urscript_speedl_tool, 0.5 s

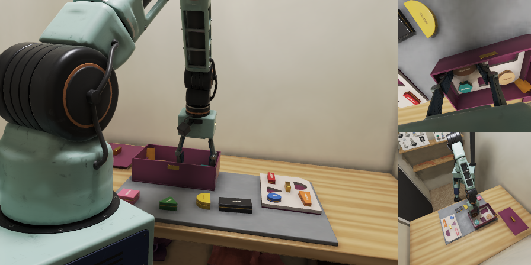R 14 347 954, 3 98 20, -99 0 15, 71. Camera 397, 2 24 97, 100 -7 0

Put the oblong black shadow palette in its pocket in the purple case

speedl(in_tool([-0.013, 0.000, -0.059, -0.01, 0.00, -0.02]), a=5)
rq_move(124)
